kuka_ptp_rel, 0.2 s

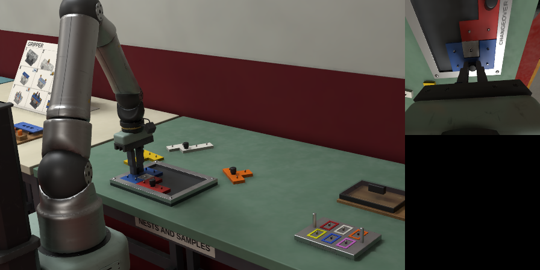R joints -34 28 -4 115 3 37 118, 431 237 35, 0 0 -100, -100 -1 0, 17. Torso joints 505. Camera -665 -1121 695, 68 67 -31, 69 -72 -6

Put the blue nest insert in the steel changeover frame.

PTP_REL {A1 -0.04, A2 0.06, A3 0.02, A4 0.00, A5 0.07, A6 -0.14, A7 0.08}
GRIP(30.5)
